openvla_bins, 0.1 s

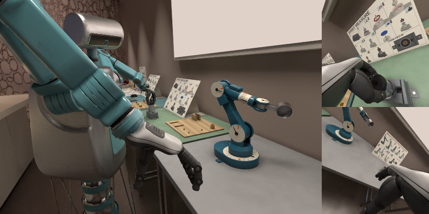R 10 156 388, 7 97 23, 100 -7 -3, 96, tips 15 -12 123, 21 106 124, 4 106 125. L -74 -35 1452, 7 97 23, -58 23 -78, 43, tips 15 -17 124, 21 -75 125, 4 -75 125. Base. Camera 1264, -7 -97 -23

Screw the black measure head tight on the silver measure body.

128 128 128 128 128 128 255 128 128 128 128 128 128 128 128 128 128 128 128 130 145 132 74 128 128 128 128 128 128 128 128 128 128 128 128
